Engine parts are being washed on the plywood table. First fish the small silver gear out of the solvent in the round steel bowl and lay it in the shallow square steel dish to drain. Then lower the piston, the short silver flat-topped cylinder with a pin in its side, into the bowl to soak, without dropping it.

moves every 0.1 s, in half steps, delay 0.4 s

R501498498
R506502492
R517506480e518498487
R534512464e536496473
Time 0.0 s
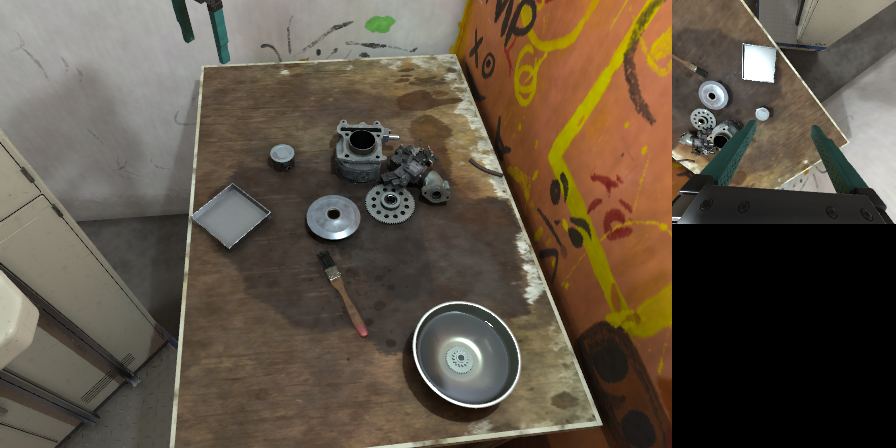C557 R446631425500600500422499563080e403533353

R554520447e540496469
R565524434e535496471
R568522427
R571522426
R575524423500500500495
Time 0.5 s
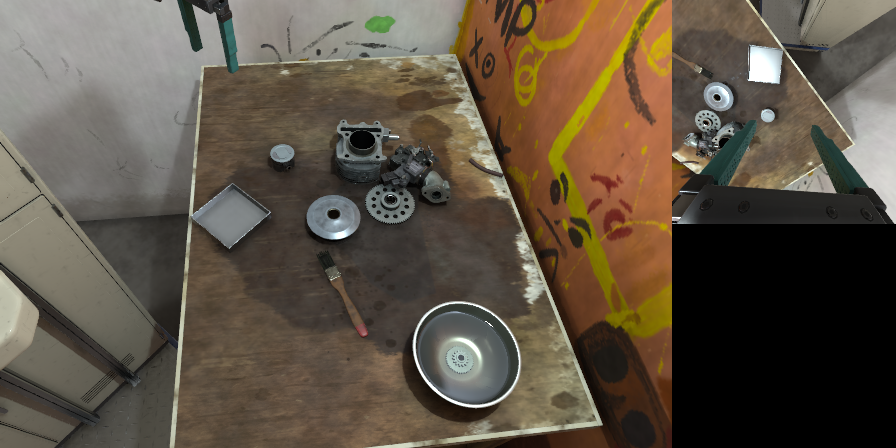C557 R453634418500600500422500563080e409532349

R576526424
R576528426500500500497
R576528429
R574526425500500500497
R572524424
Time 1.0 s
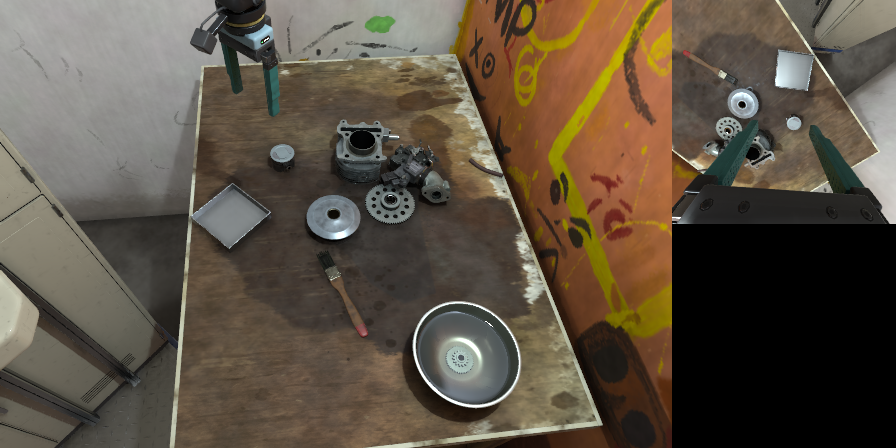C557 R472641398499600501422499563075e418532342

R570524423499500497497
R572524424
R573524427500500500496
R573526427
R572526424500500500497
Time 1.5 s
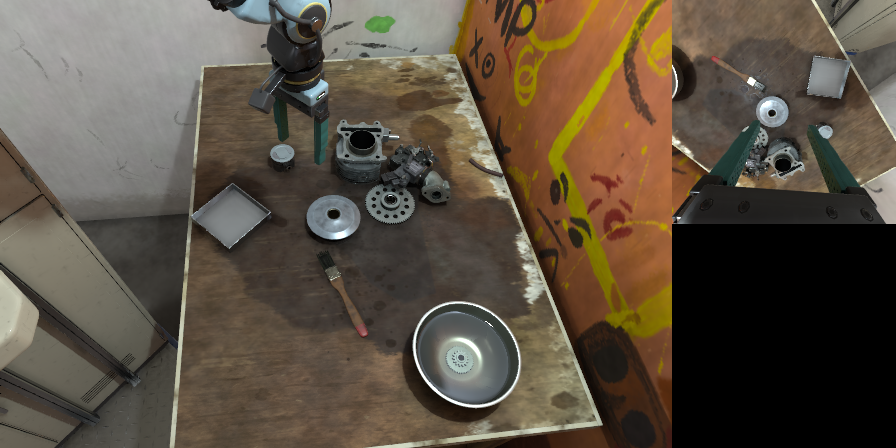C557 R492648378500600501422499562066e429536336

R575526423
R576526424501500498497
R574524425
R570522423498502499497
R572522424
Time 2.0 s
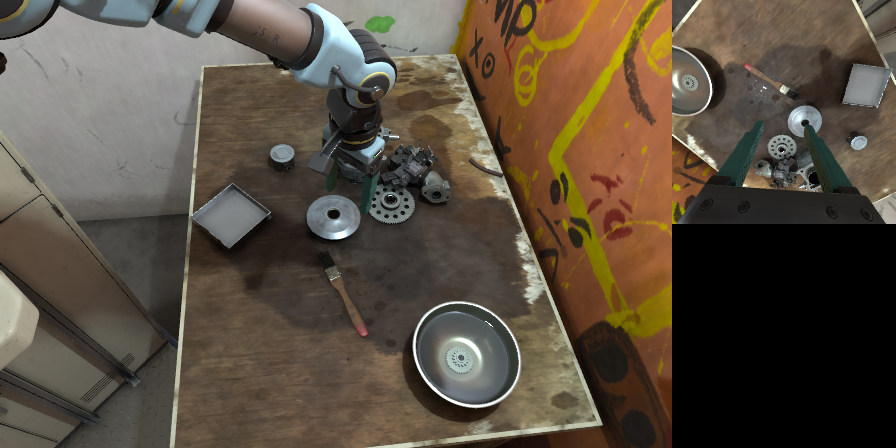C557 R512655358499600501422499562059e443543329

R576524426501500498497
R577526427
R576526429
R575532428
R573540427
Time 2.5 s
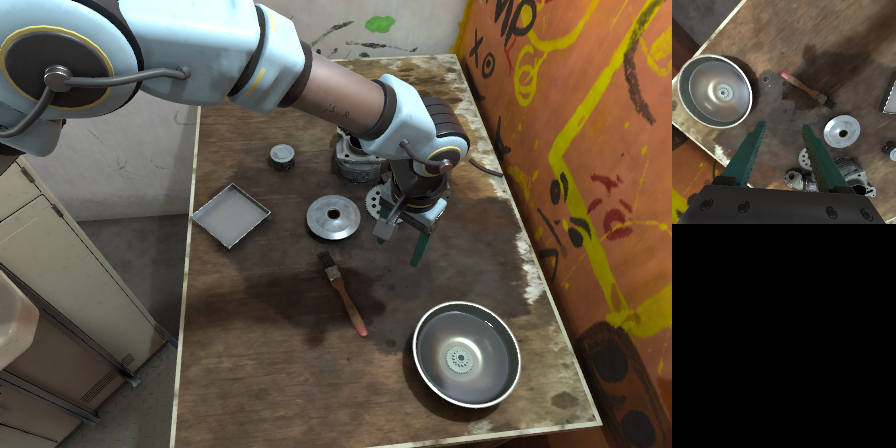C557 R533662338499600501422499563050e456554320

R568552432
R562558440498500499503
R547560452
R531558469501500498495
R515546483
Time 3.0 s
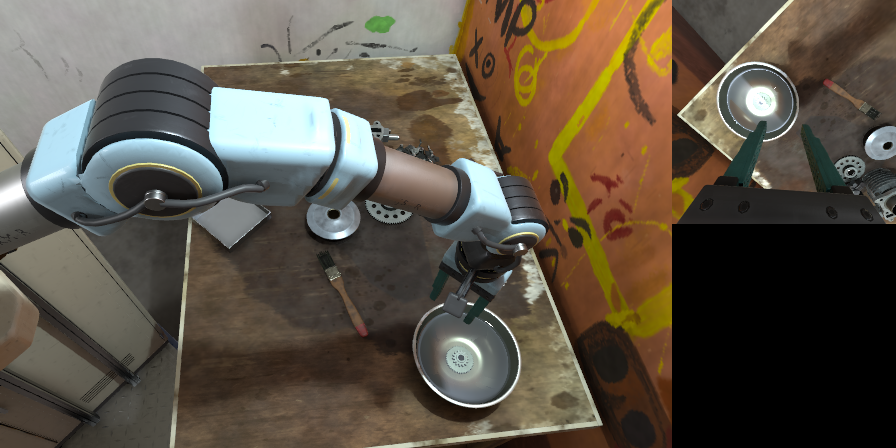C557 R553673319499600501422499563050e470574311

R503530495
R498514499
hold
hold
hold
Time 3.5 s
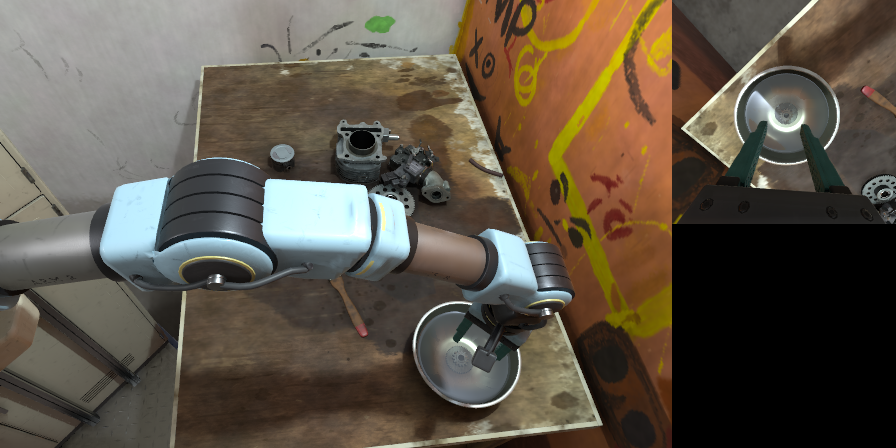C557 R560686311499600501422499563048e476591307

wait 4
R499496502
hold
R497496501
hold
hold
R499500502
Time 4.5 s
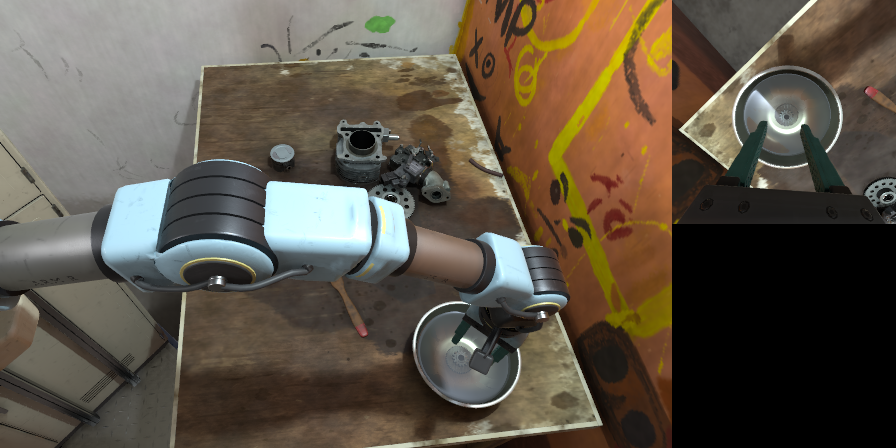C557 R560687311500600501422499563048e476591307

R498514504
R497530505
R496546504
R496554503
R496556503
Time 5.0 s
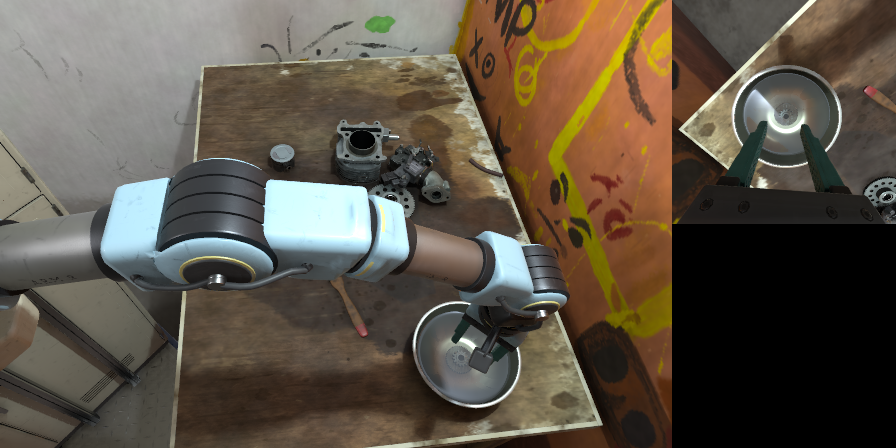C557 R560688311500600501422499563048e476591307

R498546504
R496532503
R497520501
R498508499
hold
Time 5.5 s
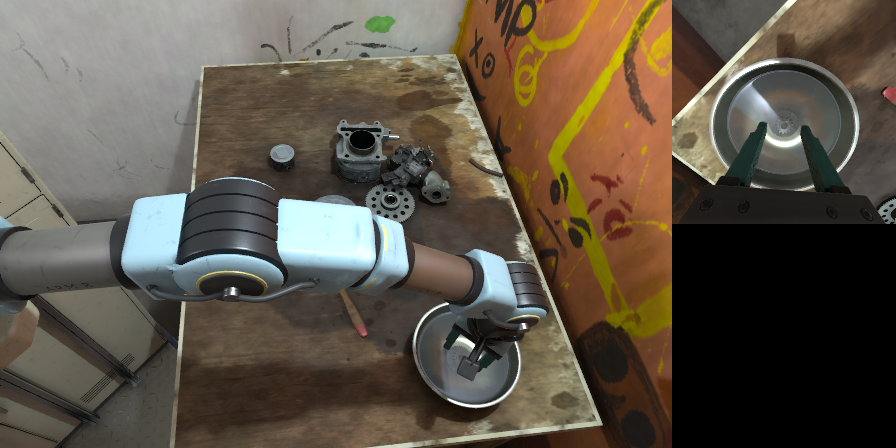C557 R559702312500600501422499563048e478599308

hold
hold
R498498499500500500470
hold
hold
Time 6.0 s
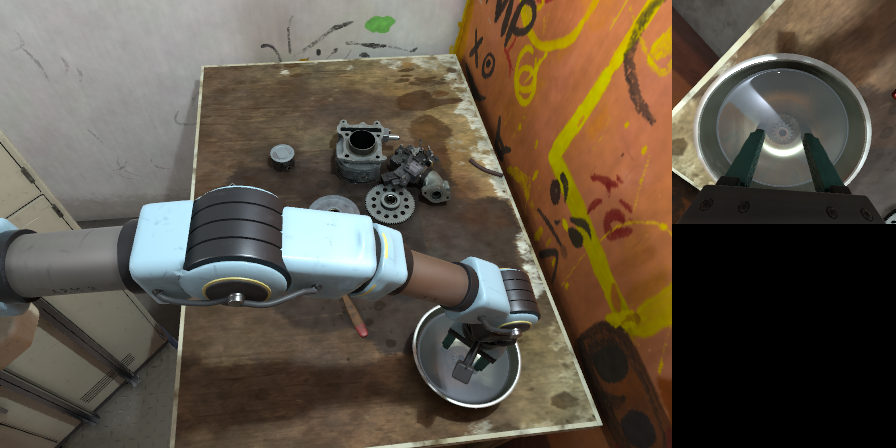C557 R559705312500600501422499563048e478601308

R499498502
hold
hold
R498496499
R498482499
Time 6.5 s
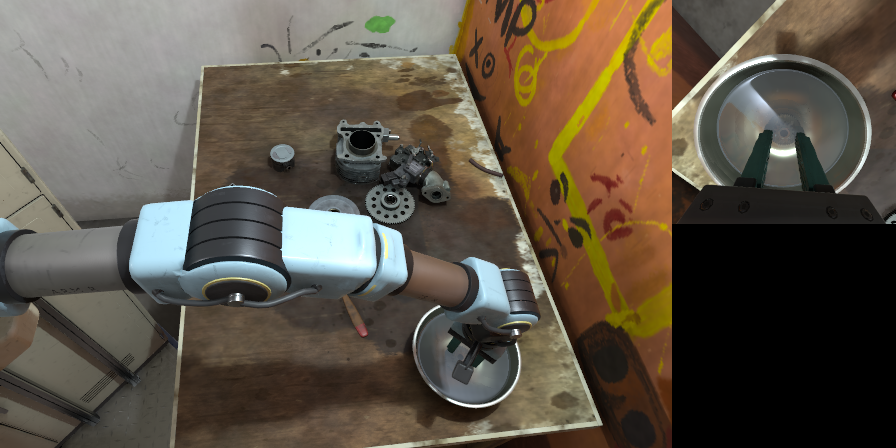C557 R559705312500600501422499563028e478601308

R500462500
R500438500
R497420501
R487404509
R472404520
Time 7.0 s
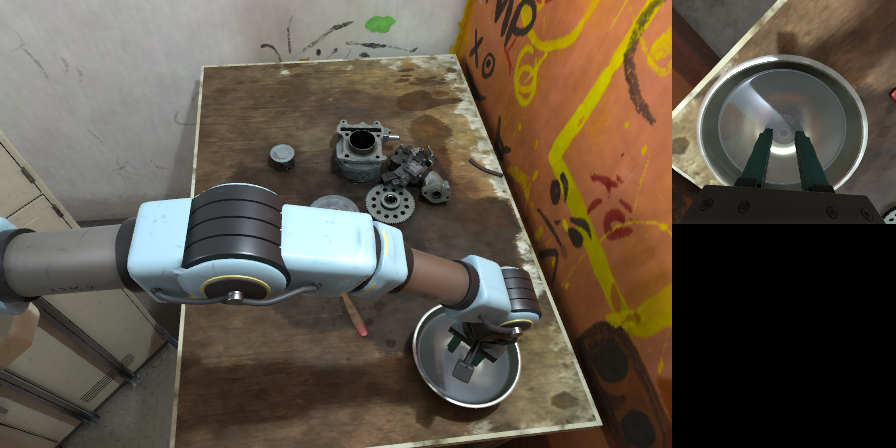C557 R559701313500600501422499563028e478598308

R448422536
R424446549e453400535
R410470558
R407488560
R404498561
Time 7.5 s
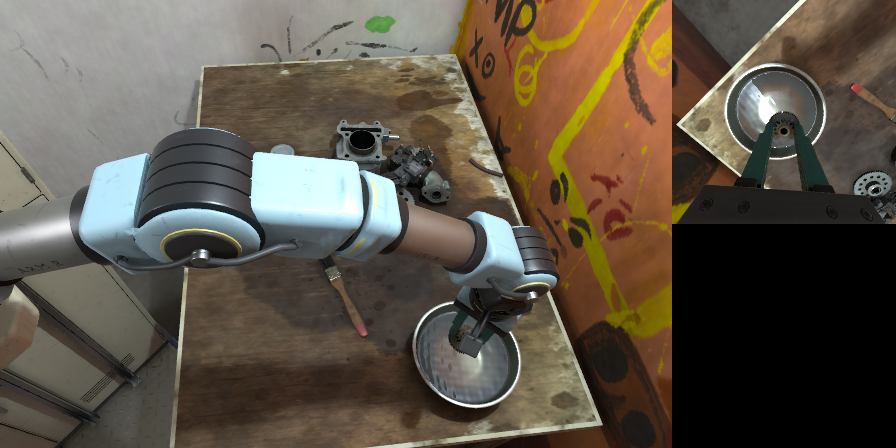C557 R553679317500600501422500563027e472578310

R402500565
R405498564
R405498564
R403498563
R403498563
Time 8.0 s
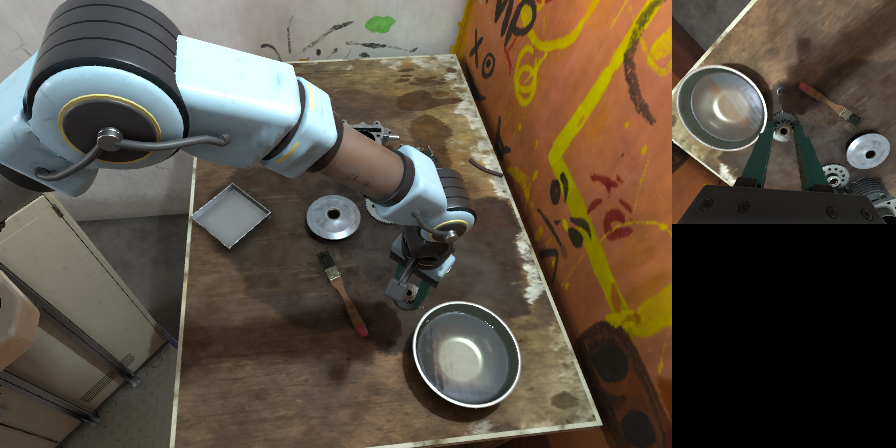C557 R528676333500600501422500563027e458557320

R408496559
R409494555
R407496556
R404498561
R405498564
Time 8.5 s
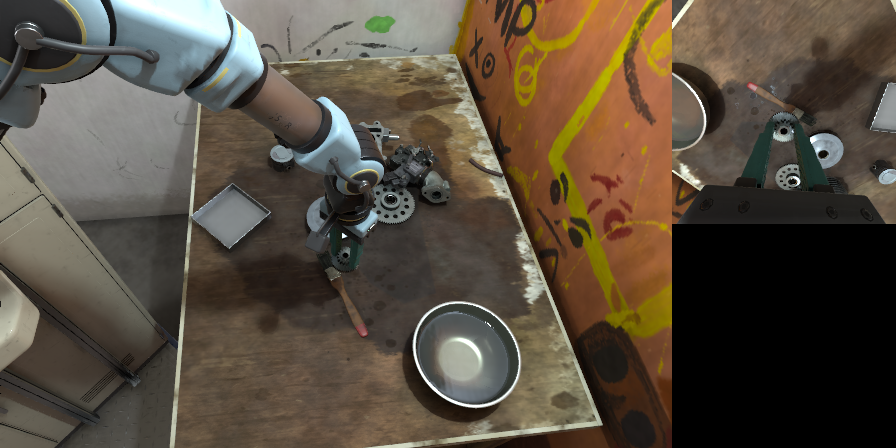C557 R503676350500600501422500563027e446546329

R407496565
R408498566
R409500564
R411504560
R413510557
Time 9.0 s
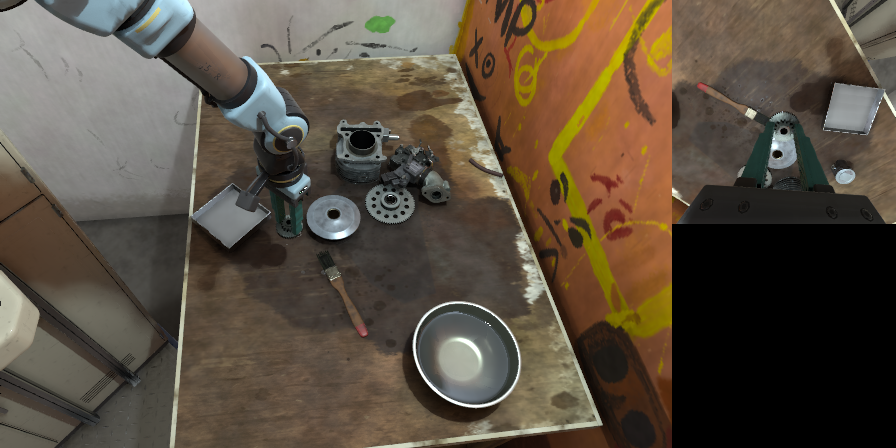C557 R478676367500600501422500563027e432539339

R425532551
R439556545
R460568531
R477566515
R489548504
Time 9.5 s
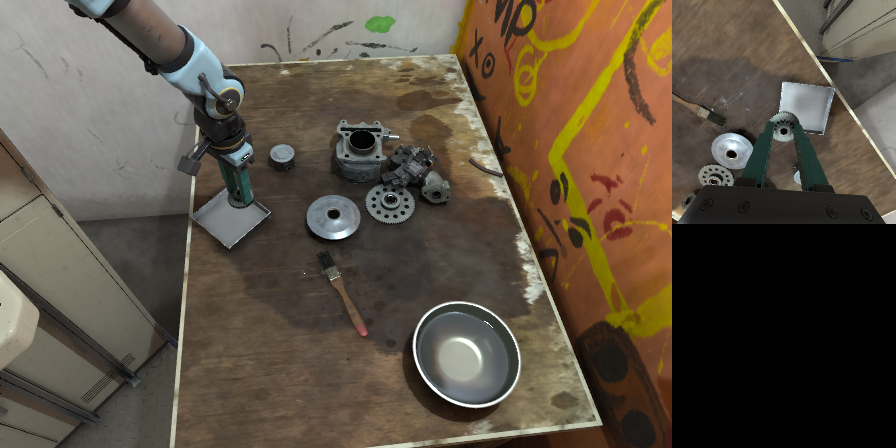C557 R455680383500600501422500563027e422539350

R494526499
R496508498
hold
R501498498
hold
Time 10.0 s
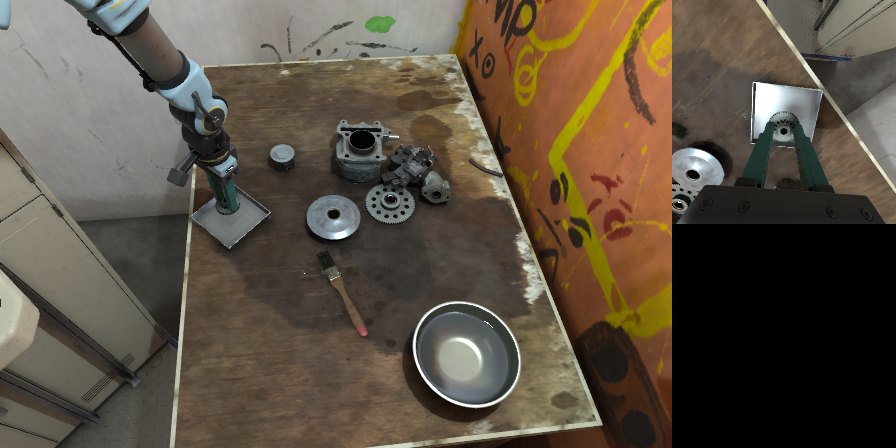C557 R448694387500600501422499563027e425548360

hold
hold
hold
R501498498
hold
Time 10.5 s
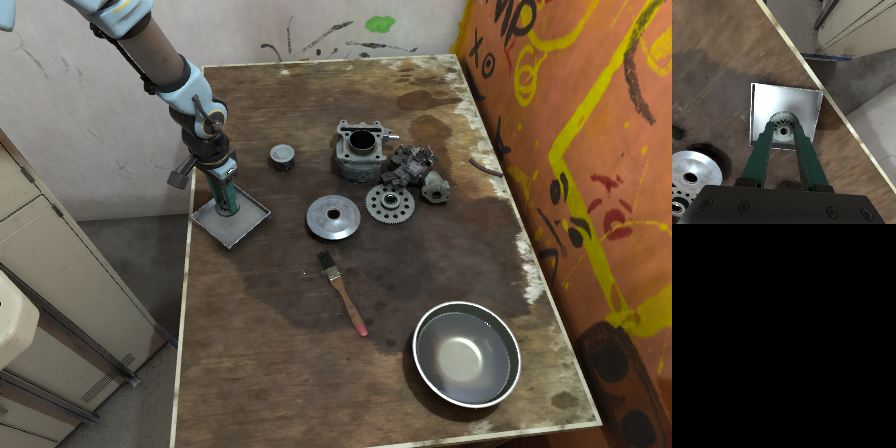C557 R448695387500600501422499563027e425548360

hold
hold
R500512500
R498528499
R498540499
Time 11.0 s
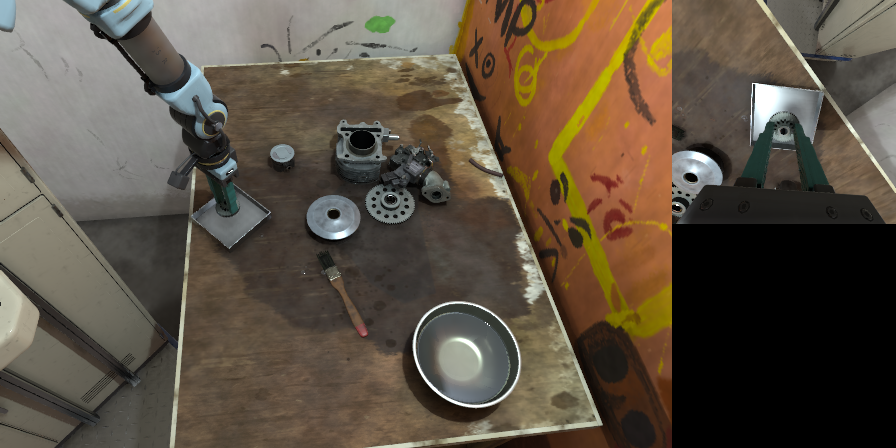C557 R449695387500600501422499563027e425548360

R498542499
R499532497
R499518497
R500506500
hold
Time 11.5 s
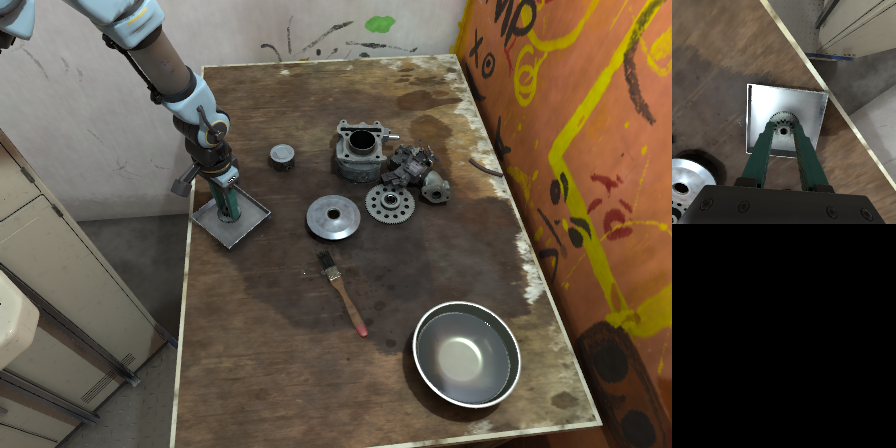C557 R448703387500600501422499563027e429554364

hold
hold
hold
hold
hold
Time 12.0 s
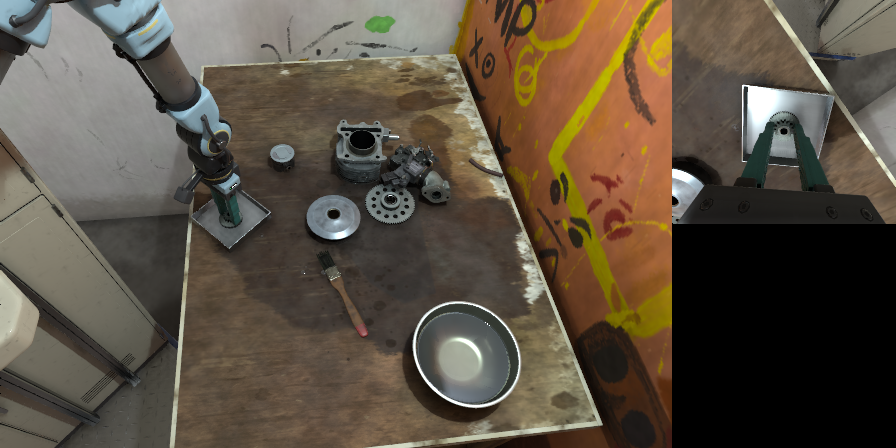C557 R448705387500600501422499563027e430556365

hold
hold
hold
hold
R499500497500500500516
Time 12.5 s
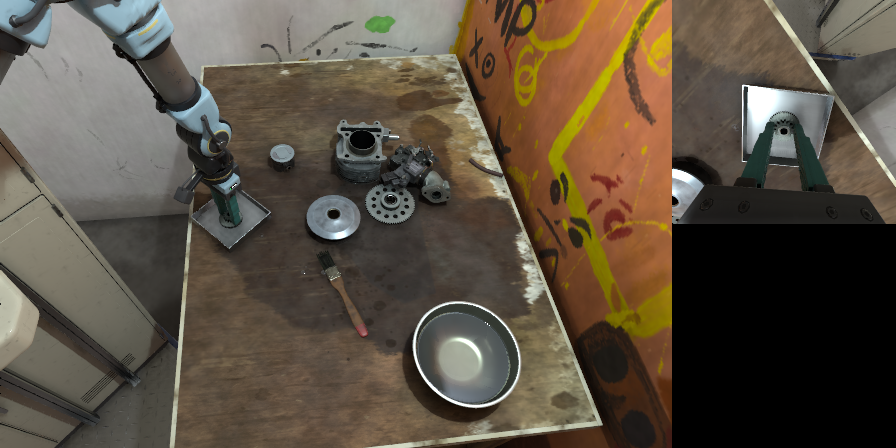C557 R448705387500600501422499563027e430556365

hold
hold
R500500500
hold
hold
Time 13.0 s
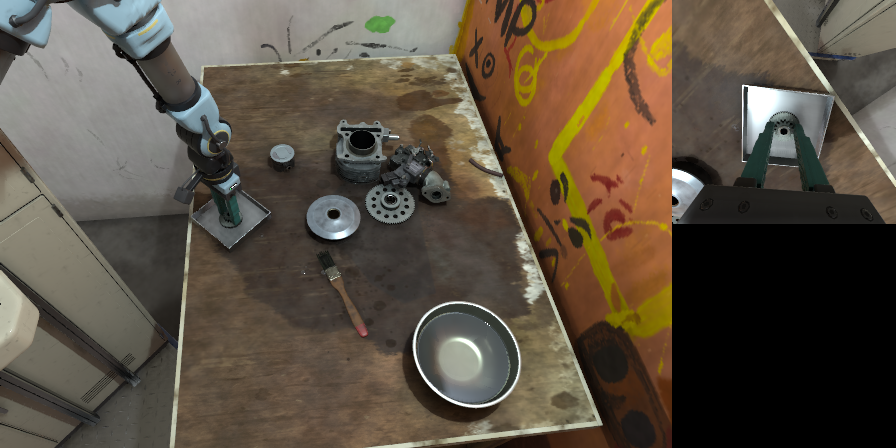C557 R448705387500600501422499563037e430556365

R500492500
R498478499
R499458497500496500500
R499432497500490500500
R503416504500486500505
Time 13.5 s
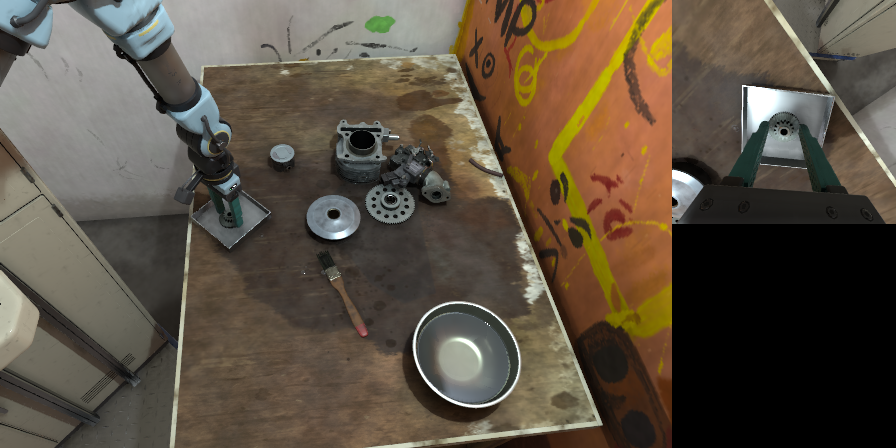C557 R448705387500600501422499563043e430556365

R512410522500482500500
R526418542500480500508
R541438561500478500500e492492498
R551464577499476502506e509518518
R553484590500474500500e523538530
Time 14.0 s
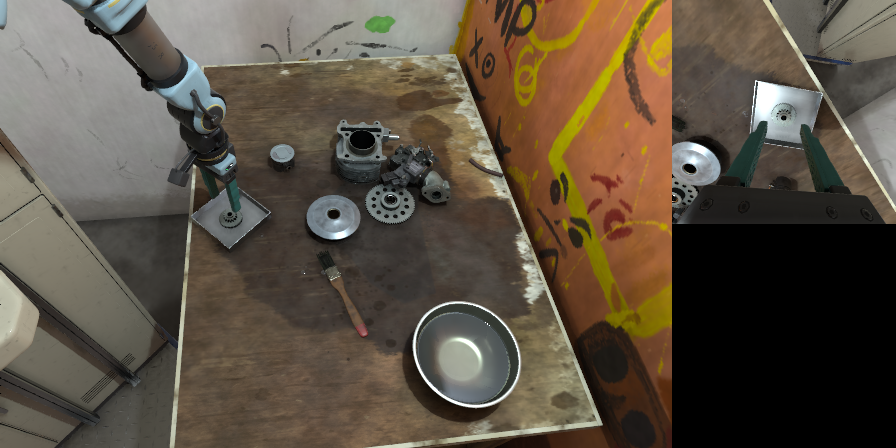C557 R449687389500600501416499555048e423544356

R554496592500474500507
R554506588500474500500
R551520580500478500505
R547542571501480498500
R537560555501482498500
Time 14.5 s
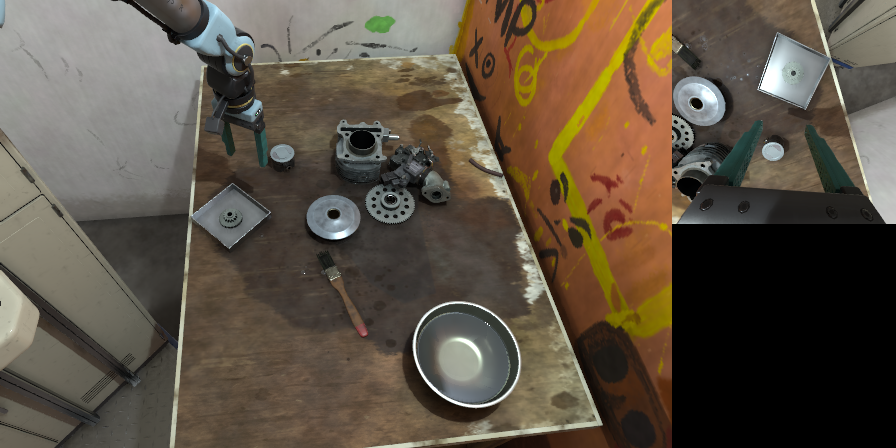C557 R462678410499600500406499534069e426549360

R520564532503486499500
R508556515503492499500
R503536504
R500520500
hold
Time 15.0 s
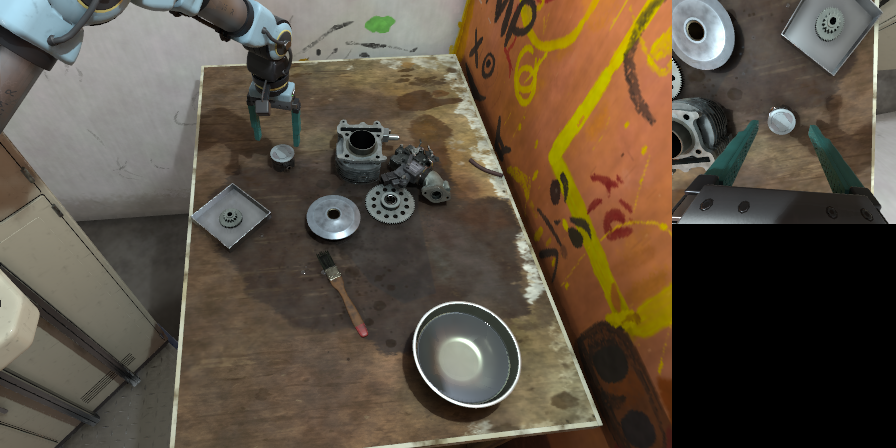C557 R473690427499600500401499517074e435567370

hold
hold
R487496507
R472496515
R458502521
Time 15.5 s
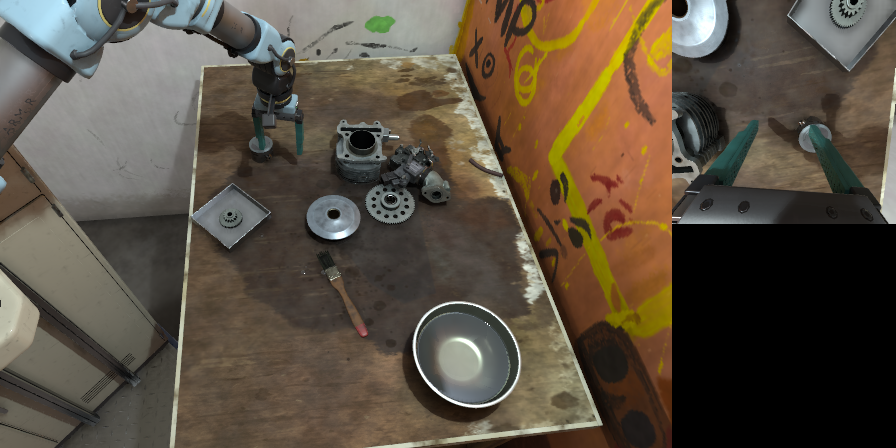C557 R473696427499600500401499516074e436571372

R456512520
R470520514
R488524505
R497522501
R498522499
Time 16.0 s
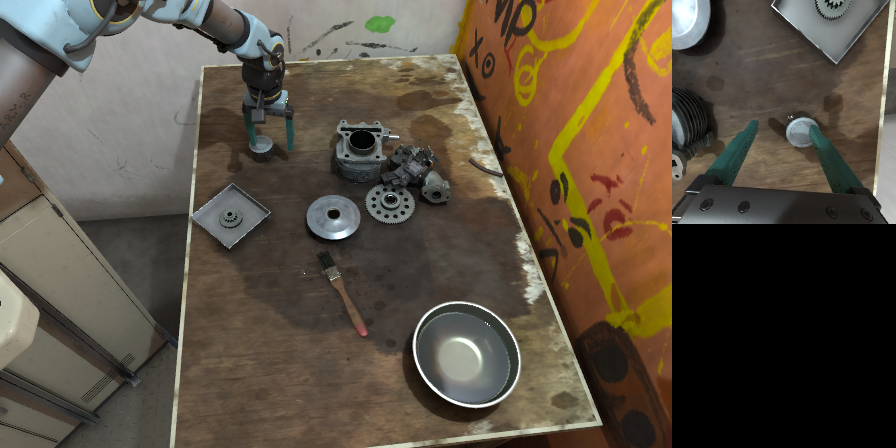C557 R466697431499600500401499516074e432571375

hold
R498522499
hold
hold
R500508500
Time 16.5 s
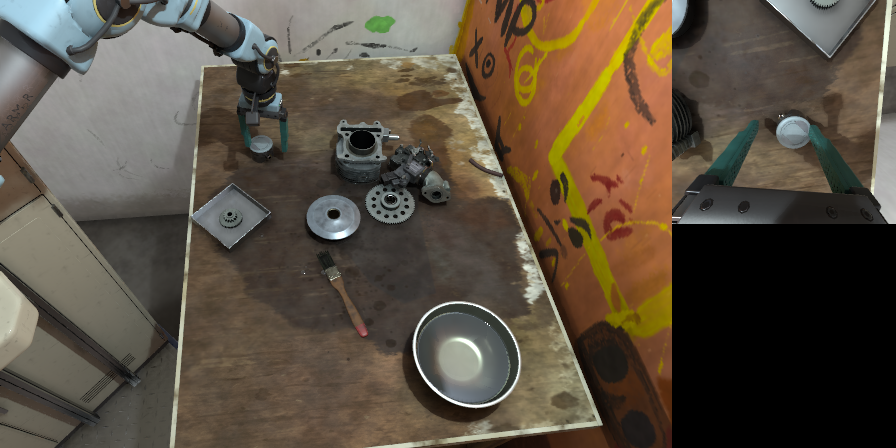C557 R464699432498600501401498515073e433573376

R497496501
R490488506
R483484512
R483494512
R484506510
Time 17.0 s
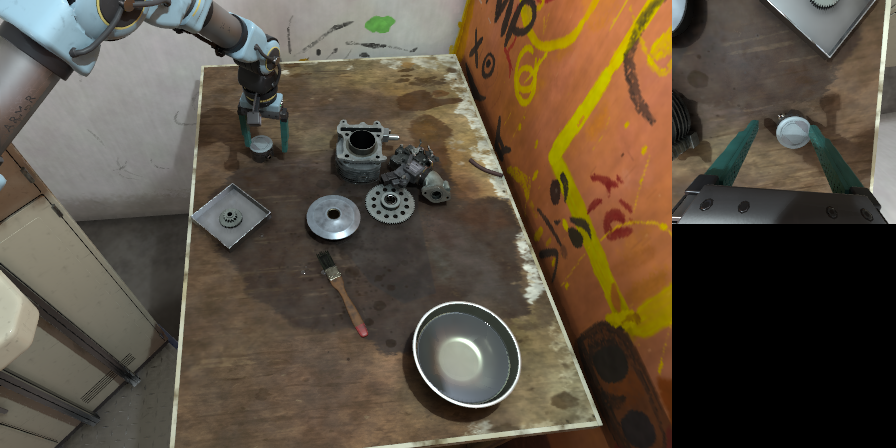C557 R464699432498600500401498515074e433573376

R488516505
R495518502
R499516497
R499510497
hold
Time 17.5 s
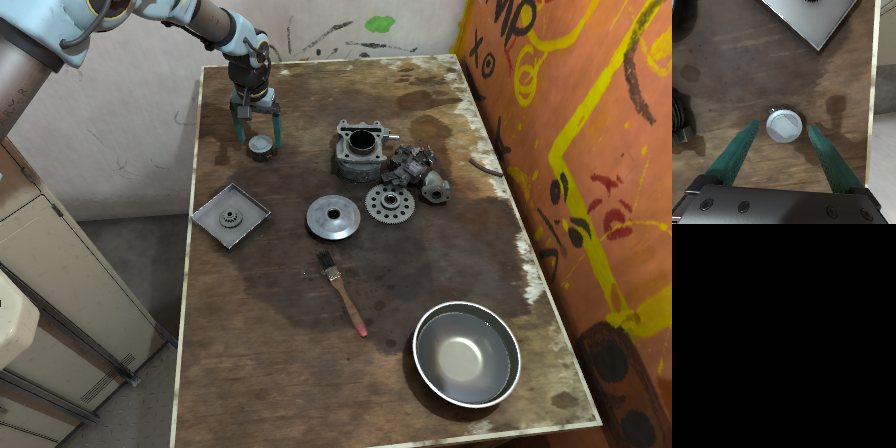C557 R460700435499600500401499516074e429573378

hold
hold
R500498500500500500469
hold
hold
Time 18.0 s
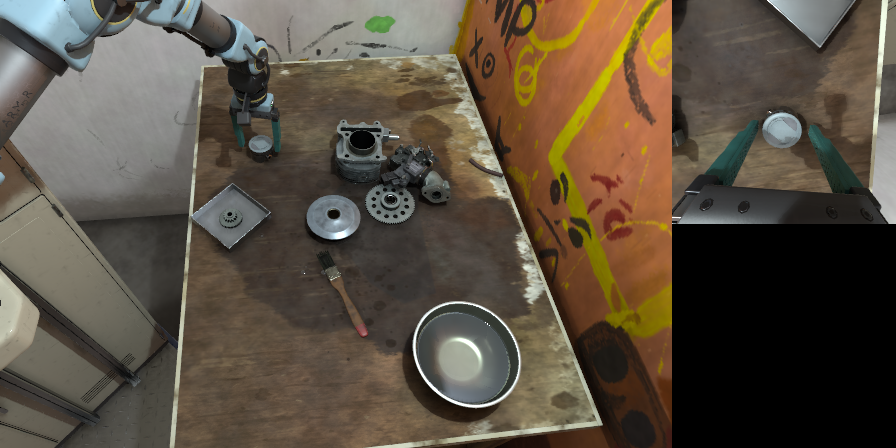C557 R460702435499600500401499516074e430574379

hold
hold
hold
R499490497
R499472497
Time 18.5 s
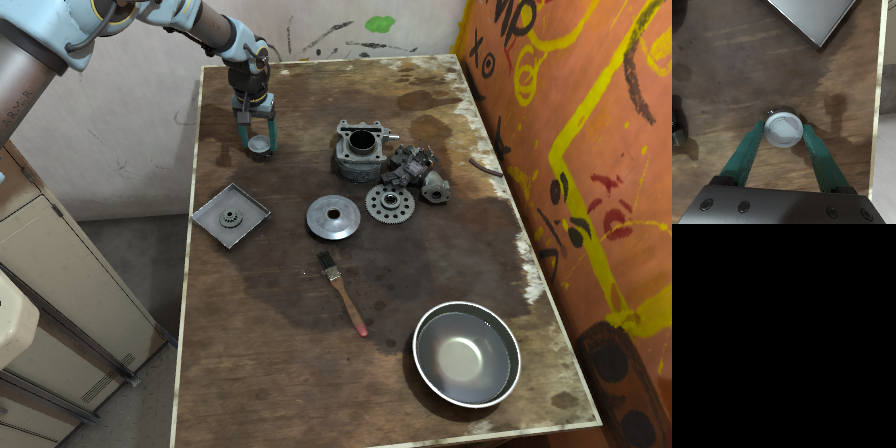C557 R460702435499600500401499516054e430575379

R499444497
R499418497
R506402488
R521400472
R538416452
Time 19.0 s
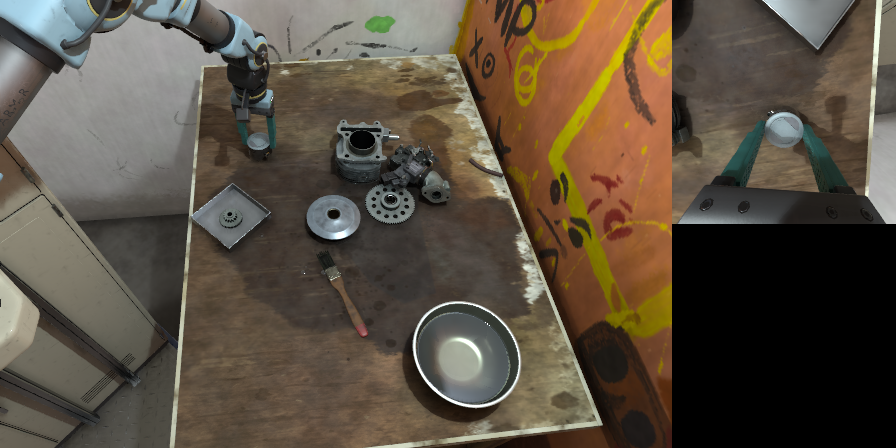C557 R460697435499600500401499516053e429570377

R556446430
R569472416
R571488413
R570494410
R571496408
